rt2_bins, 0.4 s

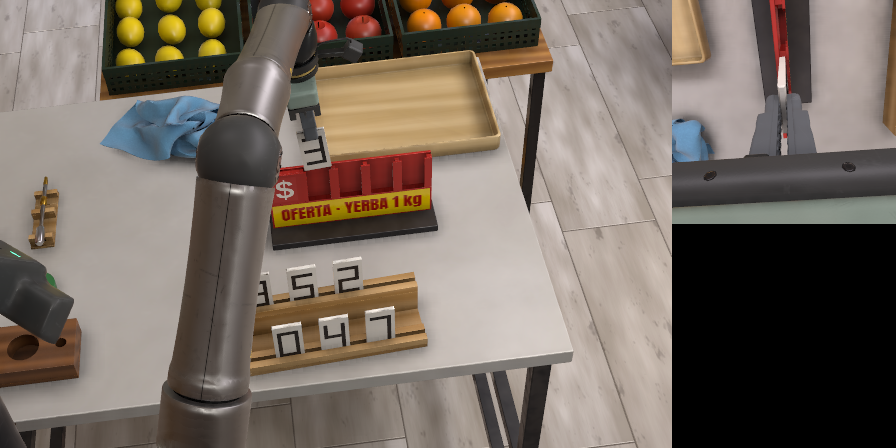R 616 -205 222, 0 -9 -100, -100 2 0, 5. Camera -630 -139 1356, 68 -5 -74, -13 -99 -6

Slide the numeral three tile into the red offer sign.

0 127 124 108 141 128 128 255
